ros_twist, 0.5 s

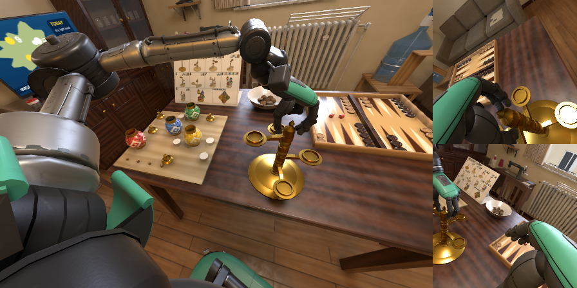R 512 -228 346, -10 37 -92, 73 66 19, 96, tips 15 -12 123, 21 106 124, 4 106 125, -13 107 122, -28 104 102. L 476 82 218, -1 1 -100, -57 82 1, 35, tips 15 -21 124, 24 -71 125, 6 -72 125, -10 -40 66, -22 -39 59. Base. Head 35 37. Camera 153 51 476, 52 46 -72, 57 -81 -11

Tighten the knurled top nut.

right_twist: {linear: {x: 0.000, y: 0.000, z: 0.000}, angular: {x: 0.00, y: 0.00, z: 0.00}}
right_gripper: {position: 0.096}
right_thumb: {thumb_x: 0.000, thumb_y: 0.000, thumb_z: 0.000}
right_index: {index_x: 0.000, index_y: 0.000, index_z: 0.000}
right_middle: {middle_x: 0.000, middle_y: 0.000, middle_z: 0.000}
right_ring: {ring_x: 0.000, ring_y: 0.000, ring_z: 0.000}
right_little: {little_x: 0.000, little_y: 0.000, little_z: 0.000}
left_twist: {linear: {x: 0.001, y: -0.001, z: 0.000}, angular: {x: -0.01, y: -0.01, z: 1.90}}
left_gripper: {position: 0.035}
left_thumb: {thumb_x: 0.000, thumb_y: 0.000, thumb_z: 0.000}
left_index: {index_x: 0.000, index_y: 0.000, index_z: 0.000}
left_middle: {middle_x: 0.000, middle_y: 0.000, middle_z: 0.000}
left_ring: {ring_x: 0.000, ring_y: 0.000, ring_z: 0.000}
left_little: {little_x: 0.000, little_y: 0.000, little_z: 0.000}
cmd_vel: {linear: {x: 0.000, y: 0.000}, angular: {z: 0.000}}
head: {pan: 0.00, tilt: 0.00}
